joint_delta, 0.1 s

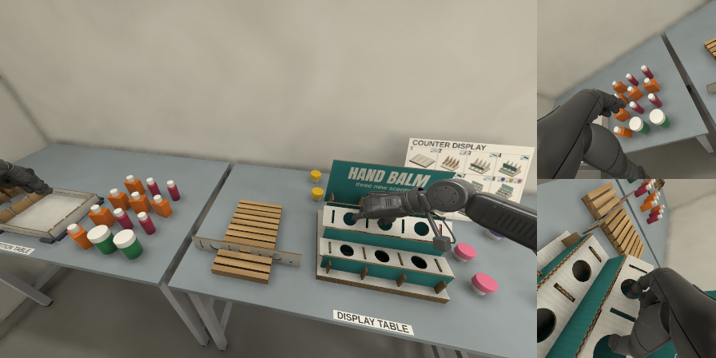R joints 65 76 -75 105 101 -43 -64, 464 -326 1007, 39 -10 -92, 25 97 0, 36, tips 15 12 124, 15 81 126, 6 45 63, -11 43 56, -22 42 50. L joints 67 96 -41 118 90 -78 25, 358 429 1215, 1 0 -100, -100 0 -1, 96, tips 15 12 123, 21 -106 124, 4 -106 125, -13 -107 122, -28 -104 102. Torso joints 387. Base. Head -3 39. Camera 76 -5 1491, 78 -5 -62, -6 -100 0

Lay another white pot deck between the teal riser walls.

R493498498497498508496485t501514499i501486499m500499500r500500500l500500500 B500500500
